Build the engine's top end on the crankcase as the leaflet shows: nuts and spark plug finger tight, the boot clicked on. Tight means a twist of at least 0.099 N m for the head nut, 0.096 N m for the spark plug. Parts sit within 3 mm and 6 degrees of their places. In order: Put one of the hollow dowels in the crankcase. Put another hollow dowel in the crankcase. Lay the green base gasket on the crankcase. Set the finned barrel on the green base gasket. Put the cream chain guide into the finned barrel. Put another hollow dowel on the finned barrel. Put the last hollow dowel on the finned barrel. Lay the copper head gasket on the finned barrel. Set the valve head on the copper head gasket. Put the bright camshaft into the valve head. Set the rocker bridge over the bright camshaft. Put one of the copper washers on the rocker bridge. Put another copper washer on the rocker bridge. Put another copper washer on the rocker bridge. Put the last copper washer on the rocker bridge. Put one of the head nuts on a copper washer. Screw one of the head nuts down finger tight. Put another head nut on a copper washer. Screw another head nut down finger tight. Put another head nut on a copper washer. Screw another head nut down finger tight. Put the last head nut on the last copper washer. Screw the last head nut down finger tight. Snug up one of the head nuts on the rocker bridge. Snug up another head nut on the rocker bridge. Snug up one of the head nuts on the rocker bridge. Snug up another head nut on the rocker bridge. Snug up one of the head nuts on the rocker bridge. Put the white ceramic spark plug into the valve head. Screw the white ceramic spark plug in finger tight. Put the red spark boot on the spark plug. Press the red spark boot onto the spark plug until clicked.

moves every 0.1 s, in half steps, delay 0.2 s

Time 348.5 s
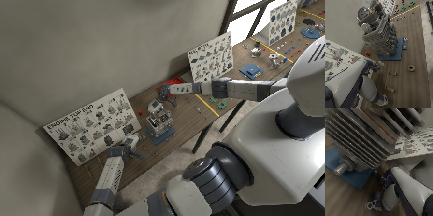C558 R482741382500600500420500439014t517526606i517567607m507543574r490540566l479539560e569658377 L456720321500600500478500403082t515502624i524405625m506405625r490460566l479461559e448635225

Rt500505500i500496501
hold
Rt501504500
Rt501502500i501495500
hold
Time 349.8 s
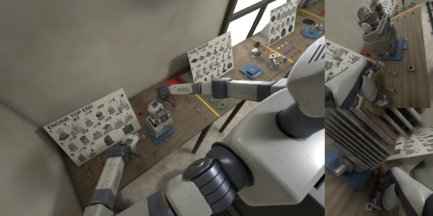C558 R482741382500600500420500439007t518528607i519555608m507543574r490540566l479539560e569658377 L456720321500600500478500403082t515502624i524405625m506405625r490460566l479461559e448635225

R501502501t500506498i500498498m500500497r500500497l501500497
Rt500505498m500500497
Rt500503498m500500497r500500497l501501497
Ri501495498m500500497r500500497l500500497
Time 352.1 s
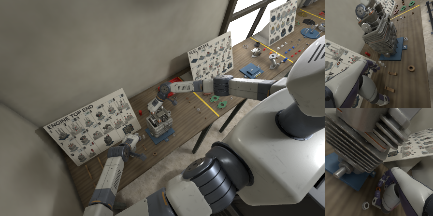C558 R482736383500600500420500439006t518530607i519557609m507544565r490542558l478541552e571657380 L456720321500600500478500403082t515502624i524405625m506405625r490460566l479461559e448635225

hold
R500500500
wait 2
R500496500 L500496500
R500484500e500482503 L500484500e500484500
R500466500e500466503 L500466500e500466500
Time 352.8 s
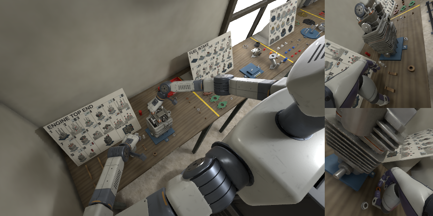C558 R482735383500600500420500439006t518530607i519557609m507544565r490542558l478541552e572657380 L456720321500600500478500403082t515502624i524405625m506405625r490460566l479461559e448635225

R500450500e503452503 L500450500e499452499
R501444499e506452506 L501444499e499448499
R501448499e504452504 L500448500e499450499
R500452500e501452501 L500452500e500452500
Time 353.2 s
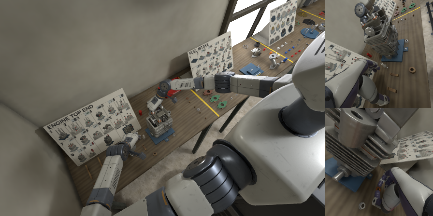C558 R482729383500600500420500439006t518530607i519557609m507544565r490542558l478541552e572652381 L456714321500600500478500403082t515502624i524405625m506405625r490460566l479461559e448630225

R500456500t499501498i501494496r500501499e499454499 L500456500e500454500
R499456499e499454499 L500456500e500454500
R500454500e499454499 L500454500e500454500
R500462500e497456494 L500462500e501458501
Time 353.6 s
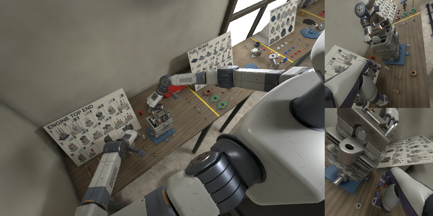C558 R482721383500600500420500439006t518530607i519557609m507544565r490542558l478541552e573643382 L456705321499600500478500403082t515502624i524405625m506405625r490460566l479461559e448620225

R500476500e495468491 L500478500e501472501
hold
L500500500
hold
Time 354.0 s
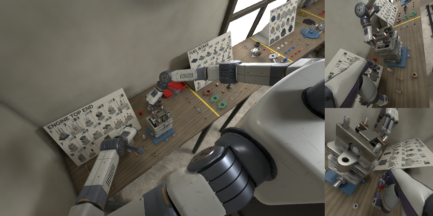C558 R482712382500600500420500439006t518529607i519556608m507544565r490543557l478541552e572635381 L456697321499600500478500403082t515502624i524405625m506405625r490460566l479461559e448612225

hold
hold
R500490500500502500500
R500478500500506500500
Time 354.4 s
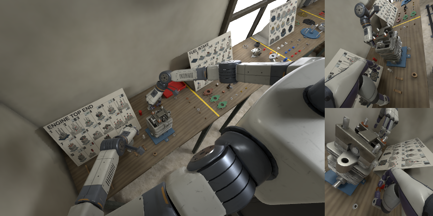C558 R482713382500600500420500439006t518529607i519556608m507544565r490543557l478541552e572634380 L456697321500600500478500403082t515502624i524405625m506405625r490460566l479461559e448612225

R500464500500508500500
R503456497500512500500
R502442496500514500500
R502430496500518500500
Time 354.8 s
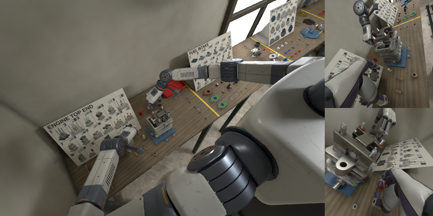C558 R482709382500600500419500442006t518529607i519556608m507544565r490543557l478541552e574633383 L456697321500600500478500403082t515502624i524405625m506405625r490460566l479461559e448612225

R500416497500520500500e533462543
R503412494500524500500e532456545
R506408486500526500500
R513412476499530501500
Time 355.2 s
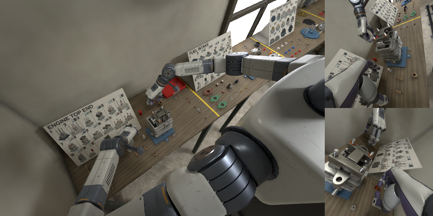C558 R482696382500600500413500451006t518529607i519556608m507544565r490543557l478541552e580629390 L456697321500600500478500403082t515502624i524405625m506405625r490460566l479461559e448612225

R528438460497528500500
R539470446499526499500
R541498441499520499500
R531508451500514500500
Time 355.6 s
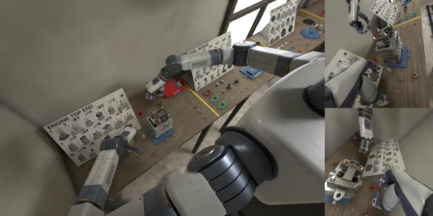C558 R484680378499600500405499468006t518529607i519556608m507544565r490543557l478541552e587622397 L456697321500600500478500403082t515502624i524405625m506405625r490460566l479461559e448612225

R521516464500510500500
R515520475
R510518485499502499500
R506510492
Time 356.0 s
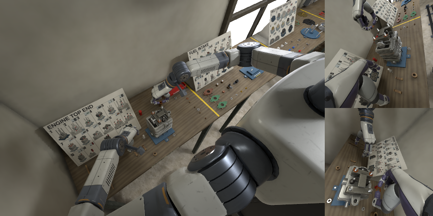C558 R491681368499600500402500478006t518529607i519556608m507544565r490543557l478541552e593624397 L456697321500600500478500403082t515502624i524405625m506405625r490460566l479461559e448612225

hold
hold
hold
hold
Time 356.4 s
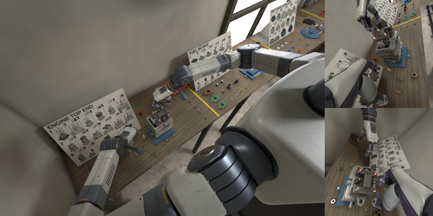C558 R492683366500600500402500479006t518529607i519556608m507544565r490543557l478541552e594626397 L456697321500600500478500403082t515502624i524405625m506405625r490460566l479461559e448612225

hold
R499502499
hold
R499504499
R499504499
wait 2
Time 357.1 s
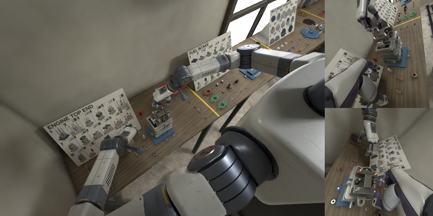C558 R492684366500600500402500479006t518529607i519556608m507544565r490543557l478541552e593626396 L456697321500600500478500403082t515502624i524405625m506405625r490460566l479461559e448612225

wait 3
R500502500
R500504500
hold
R499504501
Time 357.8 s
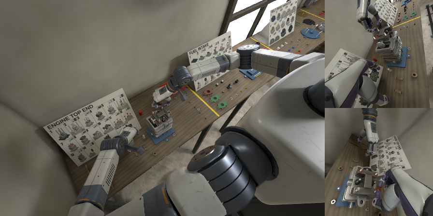C558 R492684365500600500402500479006t518529607i519556608m507544565r490543557l478541552e593627396 L456697321500600500478500403082t515502624i524405625m506405625r490460566l479461559e448612225

R499504501
R500506500
R499508499
R500508500
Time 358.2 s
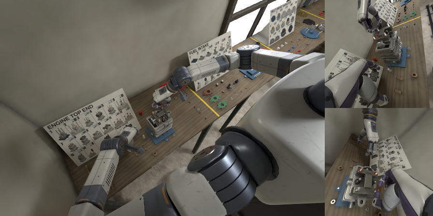C558 R492685366500600500402500479006t518529607i519556608m507544565r490543557l478541552e593627396 L456697321499600500478500403082t515502624i524405625m506405625r490460566l479461559e448612225

R500506500
R500504500
hold
R500502500
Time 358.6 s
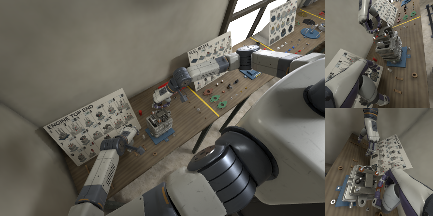C558 R492686366500600500402500479006t518529607i519556608m507544565r490543557l478541552e593627396 L456697321500600500478500403082t515502624i524405625m506405625r490460566l479461559e448612225

hold
hold
Rt500502499i500498499
Rt500499500i500499500
Rt500498500i500502500
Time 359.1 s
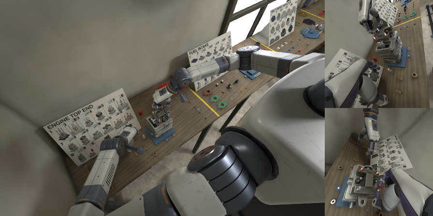C558 R492687366500600500402500479006t518529607i519556608m507544565r490543557l478541552e593628396 L456697321500600500478500403082t515502624i524405625m506405625r490460566l479461559e448612225

Rt500495501i500505500
Rt499494501i499511500m500500502r500500502l500500502
Rt500499499m500499505r500498503
Rt500502499i499506500m500500506r500497504l501498505
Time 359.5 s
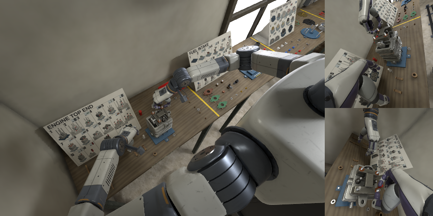C558 R492687366500600500402500479012t518525608i519559608m507544565r490543557l478541552e593628396 L456697321500600500478500403082t515502624i524405625m506405625r490460566l479461559e448612225

Ri499502500m500500506r500499503
Rm499500504r500500502l500500503
Rm499500503r500500502l500500502
Rr500500502l500500502
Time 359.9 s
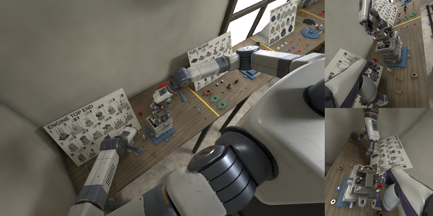C558 R492687366500600500402500479015t517526607i518567608m507544571r490540561l479539557e593628396 L456697321500600500478500403082t515502624i524405625m506405625r490460566l479461559e448612225

Rm500500501r500500502
Rr500500502
Rr500500502
hold
R500498500
R497492500
R499482501
R503470506500502500500
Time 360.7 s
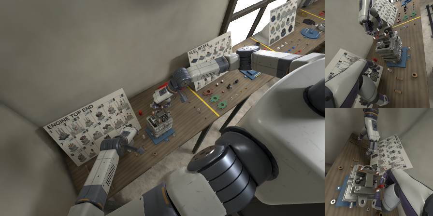C558 R492687366500600500402500479014t517526607i517567608m506544574r490540566l479539559e593628396 L456697321500600500478500403082t515502624i524405625m506405625r490460566l479461559e448612225

R514464514500504500500e515478516
R532476530500510500500e536482518
R548496548500516500500e556490515
R562510565500522500500e570498513
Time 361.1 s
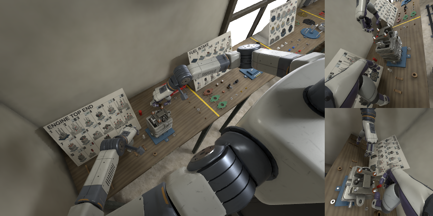C558 R492682367500600500402500480014t517526607i517567608m506544574r490540566l479539559e594625397 L456697321500600500478500403082t515502624i524405625m506405625r490460566l479461559e448612225

R566516575500522500500e578498512
R568524576500522500500e578498506
R568530576500520500500e575496503
R563538572500516500500
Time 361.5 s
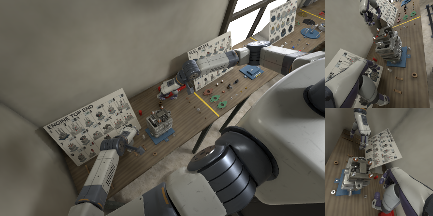C558 R501682376500600500400500490014t517526607i517567608m506544574r490540566l479539559e606624400 L456697321500600500478500403082t515502624i524405625m506405625r490460566l479461559e448612225

R559550568500512500500
R552560558
R548570551500504500500
R546574551
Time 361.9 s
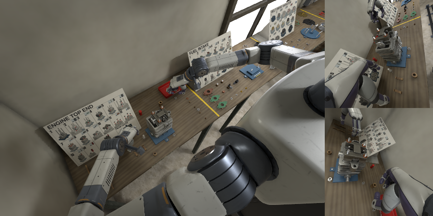C558 R515689392500600500400500503014t517526607i517567608m506544574r490540566l479539559e620624400 L456697321500600500478500403082t515502624i524405625m506405625r490460566l479461559e448612225

R544576552
R544578552
R544582549
R543580548
